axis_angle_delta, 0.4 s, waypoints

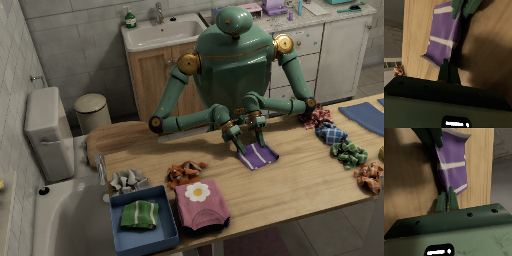R 454 -91 22, 65 33 -69, 68 15 72, 4. L 432 8 21, 73 -3 -69, -68 -14 -72, 3. Base. Camera 1736 -583 1243, -77 16 -62, 26 96 -7

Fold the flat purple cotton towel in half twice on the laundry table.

right position: -1.1 -0.1 0.9; rotation: -0.17 0.96 -0.23 4.2; gripper: 2.3
left position: -1.0 -0.1 0.8; rotation: -0.13 0.78 -0.61 8.4; gripper: 2.4
base: 0.0 0.0 0.0
